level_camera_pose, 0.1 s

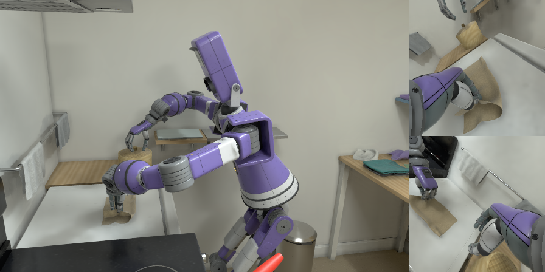R -304 526 1503, -8 100 -4, -91 -9 -41, 40, tips 14 19 124, 21 74 126, 4 74 126, -13 75 122. L -324 688 1205, 0 100 0, 28 1 -96, 0, tips 10 -50 120, 19 -51 124, 4 -57 126, -13 -49 122. Base. Camera 724, 1 29 96, 100 -2 0
R424632626492600496409491459040t500500500i500500500m500500500r500500500 L419672551500600500528501404000t500500500i500500500m500500500r500500500 B500500500

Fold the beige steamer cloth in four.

Rm500499500r500499500 L419673549499600505525505403000t508480489i500514493m500510495
